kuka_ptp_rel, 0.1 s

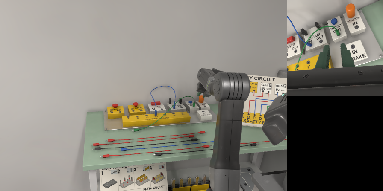R joints 11 25 70 12 41 1, 685 -160 1011, 71 0 -71, -22 -95 -22, 23. Torso joints 275. Base. Camera -498 411 1575, 89 -17 -41, -18 -98 2

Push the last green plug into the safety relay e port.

PTP_REL {A1 -1.13, A2 -2.61, A3 2.84, A4 -1.20, A5 -0.41, A6 5.66}
